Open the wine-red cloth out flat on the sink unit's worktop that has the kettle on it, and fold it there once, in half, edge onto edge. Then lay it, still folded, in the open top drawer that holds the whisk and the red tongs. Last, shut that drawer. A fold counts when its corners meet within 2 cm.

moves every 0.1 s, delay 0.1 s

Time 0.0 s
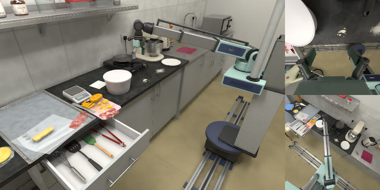C533 R491620568500600500562500579096e515569569

hold
R504501504
R511502510
R522504521
R533505530
R542506538
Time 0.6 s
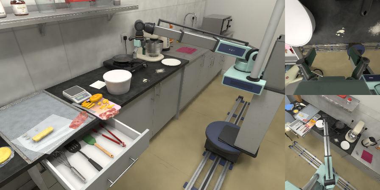C533 R495621572500600500562500579096e521570574

R548507543
R550508546
R551508547
R551508547
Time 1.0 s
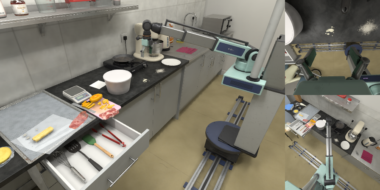C533 R508623584500600500562500579096e533572584

R551508548
R551508547
R551508547
R552508547
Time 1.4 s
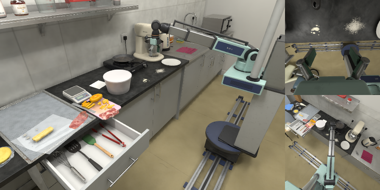C533 R525625600500600500562500579096e549575598

R552508547
R551508547
R551507547
R551507547
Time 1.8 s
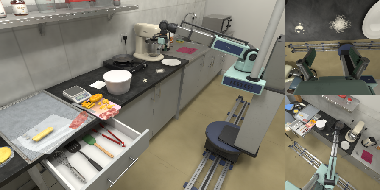C533 R542628616500600500562501579096e566578612

R551508547
R551508547
R551508548
R550507549
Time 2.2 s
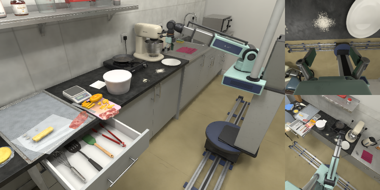C533 R561631634500600500562501579096e586581628

R549507549
R548507550
R547507551
R545506553
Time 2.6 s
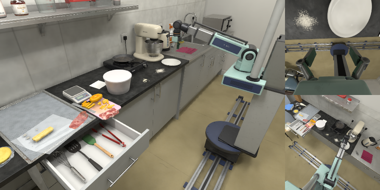C533 R576633649500600500561501579096e597583638

R544506555
R542505556
R541505557
R539504557
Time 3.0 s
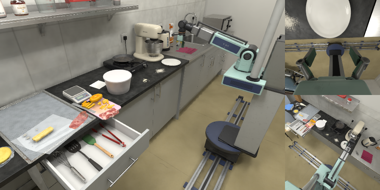C533 R592635670500600499561501579096e613585657

R538504558
R537503559
R536503561
R535503561
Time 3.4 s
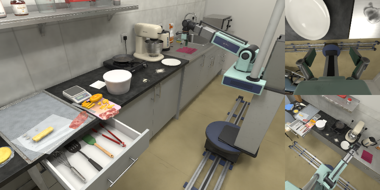C533 R603636687500600499561501579096e621586670

R534503561
R534503561
R534503561
R534503561
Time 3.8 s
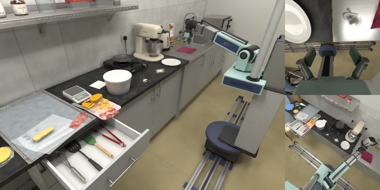C533 R615638707500600499561501579096e630587688

R535504561
R535505560
R536507560501500500487
R536508559
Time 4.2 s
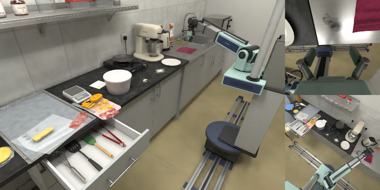C533 R626639728500600500561501579096e638587707

R537510559500498500471
R537513557500497499500
R538518556500496499476
R538521552501497499500
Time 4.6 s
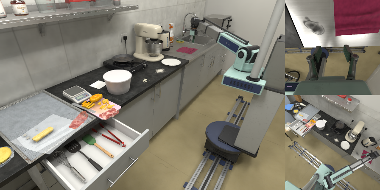C533 R640643750500600499560501580064e651591730

R537522548501496500489
R531519539
R523515528500497500500
R514509518
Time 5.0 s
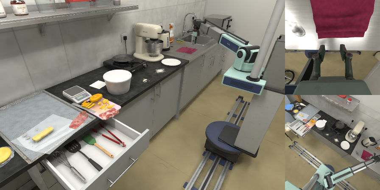C533 R650649765500600500557500582045e658596741

R508506510
hold
R502501502
hold
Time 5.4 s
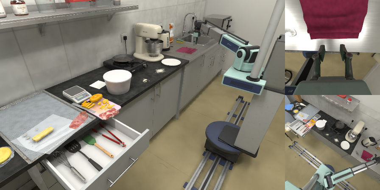C533 R654652769500600499556500583045e661598746

hold
R499506501
R499513502
R498524504
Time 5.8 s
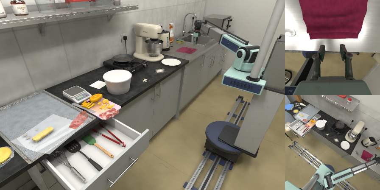C533 R654652770500600500556500583045e661598746

R498531506
R497536507
R497536508500501500500
R497530506
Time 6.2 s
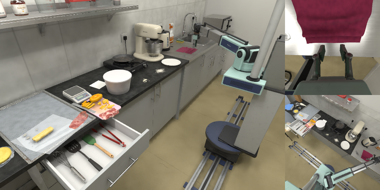C533 R654661771500600500556500583045e661606748

R498523505
R499513502
R500506501
hold
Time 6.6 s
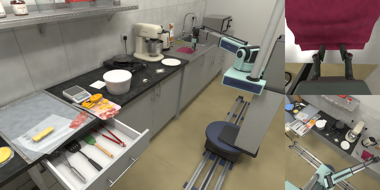C533 R653670773500600500556500583045e660614749

hold
hold
R500502500
R500505500
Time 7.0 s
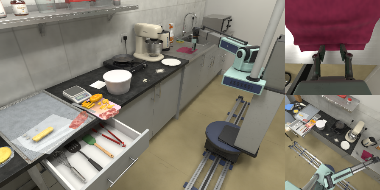C533 R653670773500600500556500583045e660614749

R500507500
R500507500
R500507500
R500507500
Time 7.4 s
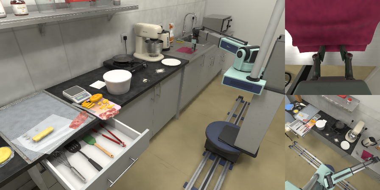C533 R653672773500600500556500583045e660616749

R500508500
R500500500
hold
hold
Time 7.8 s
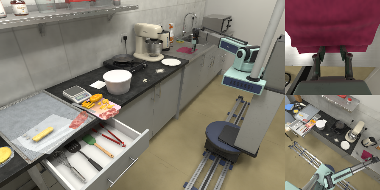C533 R653673773500600500556500583045e660617749

hold
hold
hold
R501501500
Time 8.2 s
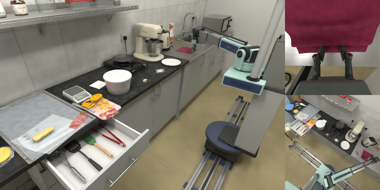C533 R653673773500600500556500583045e660616749

R503501498
R507502495
R511501492
R515501490
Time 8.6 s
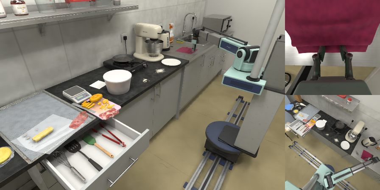C533 R654673772500600500556500583045e662616748

R518501488
R519501487
R519501486
R518501487
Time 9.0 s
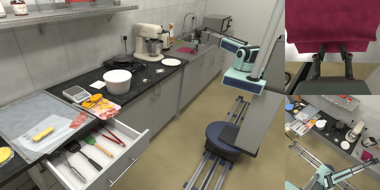C533 R659673769500600500556500583045e666616745

R517501488
R513501491
R509501494
hold
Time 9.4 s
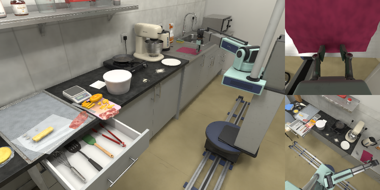C533 R665673765500600500556500583045e671616741

hold
hold
hold
R500494500
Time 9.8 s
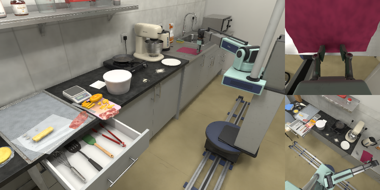C533 R666673764500600500556500583045e672616740

R502487502500500500490
R509482512
R518483524500500500481
R526489535
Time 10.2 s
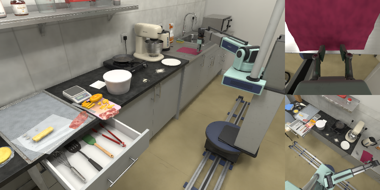C533 R667670765500600500556500583045e672614741

R529495540500501500487
R527499537
R523503531
R516508521501500500500
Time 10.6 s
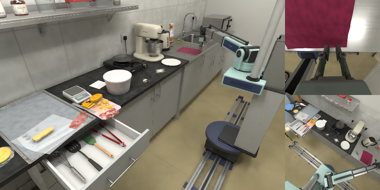C533 R675667777500600500557500582019e680611753

R510513514
R505516507
R502516503
R501512500
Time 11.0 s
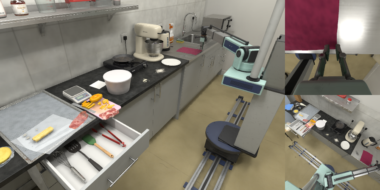C533 R680671783500600500557500582019e684615759

R500506500500500500493
R499503499
R499503499500500500491
R499502499500500500494
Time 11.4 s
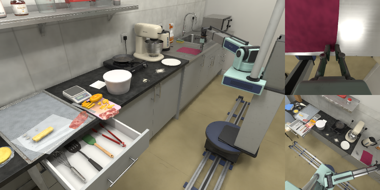C533 R680673783500600500557500582010e683616758

R499502499500500500495
R499502499
R498502499
R498502498
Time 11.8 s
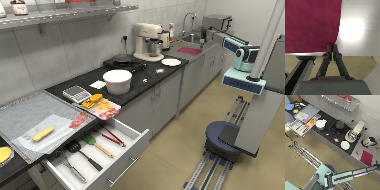C533 R680673783500600500557500582002e683616758

hold
hold
hold
hold
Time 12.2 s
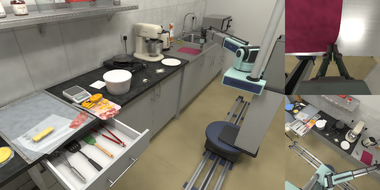C533 R679673783500600500557500582002e683616758

R497493498
R494484497
R487472493
R482465490500501500500
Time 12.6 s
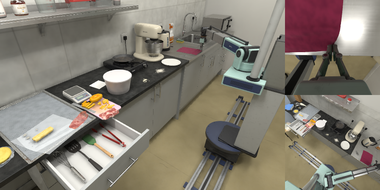C533 R679671782500600500557500582002e683615757

R479470488500507500500
R479479488500515500500
R479489487500521500500
R478493486500523500500
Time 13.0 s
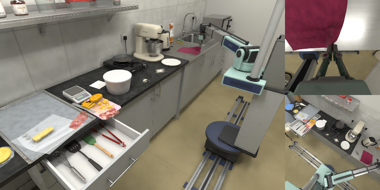C533 R673661779500600501562500578002e677606754

R476495485500523500500
R475496485500523500500
R474499485500524500500
R476501486500524500500
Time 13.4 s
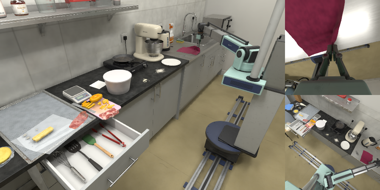C533 R665659774500600501581499559002e670604749

R477504486499522501500
R477507486499519501500
R477512486500517501500
R476516487500515500500
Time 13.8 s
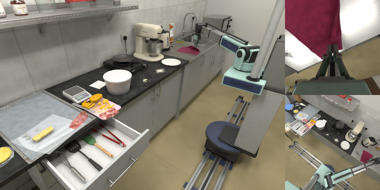C533 R657660769500600500593500536002e664605745

R477520488500515500500
R479522489500514500500
R482521490500513500500
R485518491500511500500
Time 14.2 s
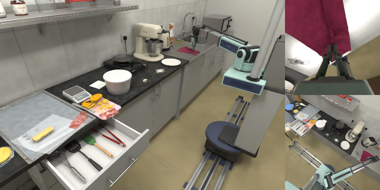C533 R649666765500600500598500519002e657610741

R490512495
hold
hold
hold
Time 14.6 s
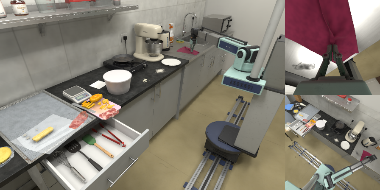C533 R645671762500600500600500510002e653615739

R500500500500500500520
hold
R499500500
R498500500
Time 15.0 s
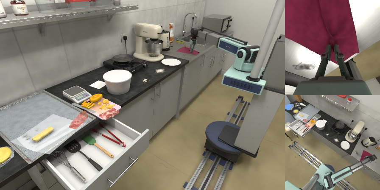C533 R645671762500600500600500510020e653615739

R498499500
R499491500
R499482501
R495473507500498500500
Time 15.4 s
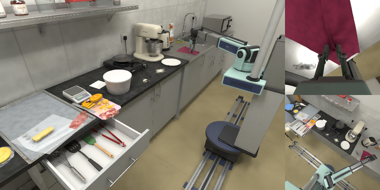C533 R644670762500600500600500510022e653614739

R491470513500495500503
R488474519500489500500
R487481522500483500500
R484488526500479500500
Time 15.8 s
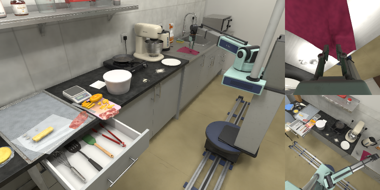C533 R642661766500600500599500515022e651606742

R481490530500477500503
R480491533500477500503
R479490534500477500495
R479491534500477500500
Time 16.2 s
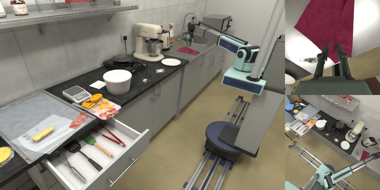C533 R635657776500600500591500542026e643602755

R478490534500477500500
R479491534500477500500
R479491533500477500500
R480491531500478500500
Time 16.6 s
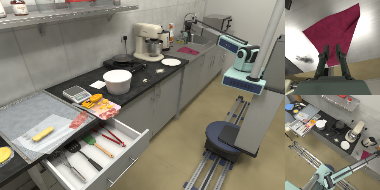C533 R629654786500600500579500562020e638600763

R482492529500480500500
R486493523500485500500
R491495516501489501503
R495497509501494501500
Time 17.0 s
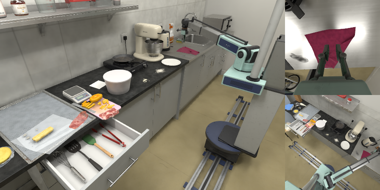C533 R623651796500600500562500579020e632597773

R497498505
R499500503500499500500
R499500501500499500496
hold
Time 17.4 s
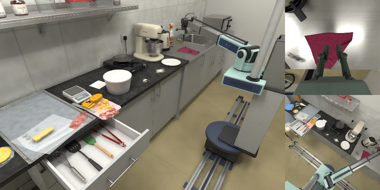C533 R621650799500600500557500582023e631596776

hold
hold
hold
hold
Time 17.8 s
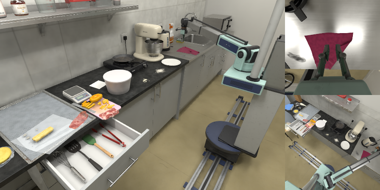C533 R621650799500600500557500582019e631596775

hold
R503505506
R507511512
R512520522
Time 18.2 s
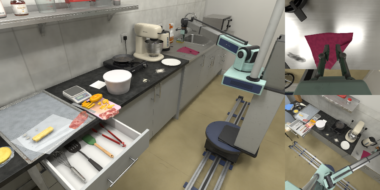C533 R621651799500600500557500582019e631596776

R516526529500499500500
R518531533
R518531534500498500500
R516528528
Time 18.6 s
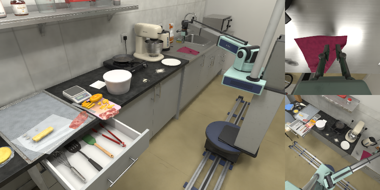C533 R626658807500600500556500583019e635603784

R512523521
R507520513
R505519509
R503519505
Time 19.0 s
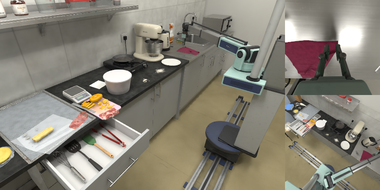C533 R630667816500600500555500584019e638611792

R502518502
R500512500
R500507500500500500493
hold
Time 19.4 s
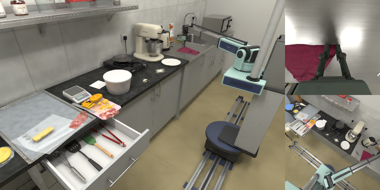C533 R631673817500600500555500584019e639616793

R499503500500500500490
R499503499500500500492
hold
R499502498500500499495
